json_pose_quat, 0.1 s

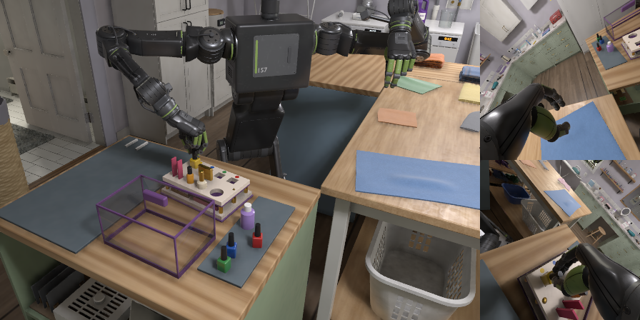R 313 -331 121, 0 2 -100, 34 94 2, 6, tips 15 35 124, 24 55 125, 6 56 126, -10 43 56, -22 41 51. L 400 249 325, 1 0 -100, -91 42 -1, 32, tips 15 -23 124, 24 -70 125, 7 -70 125, -10 -41 66, -21 -39 60. Base. Camera 1366 -479 698, -83 23 -50, 26 96 1
{"right": {"position": [0.313, -0.331, 0.121], "rotation": [0.004, -0.175, -0.984, -0.012], "gripper": 0.006, "thumb": [0.015, 0.035, 0.124], "index": [0.024, 0.055, 0.125], "middle": [0.006, 0.056, 0.126], "ring": [-0.010, 0.043, 0.056], "little": [-0.022, 0.041, 0.051]}, "left": {"position": [0.400, 0.249, 0.325], "rotation": [0.003, -0.537, 0.843, -0.002], "gripper": 0.032, "thumb": [0.015, -0.023, 0.124], "index": [0.024, -0.070, 0.125], "middle": [0.007, -0.070, 0.125], "ring": [-0.010, -0.041, 0.066], "little": [-0.021, -0.039, 0.060]}, "base": [0.000, 0.000, 0.000]}

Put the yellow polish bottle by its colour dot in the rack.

{"right": {"position": [0.313, -0.331, 0.118], "rotation": [0.003, -0.176, -0.984, -0.011], "gripper": 0.000, "thumb": [0.015, 0.041, 0.123], "index": [0.023, 0.052, 0.124], "middle": [0.006, 0.051, 0.123]}, "left": {"rotation": [0.002, -0.537, 0.843, -0.003]}}
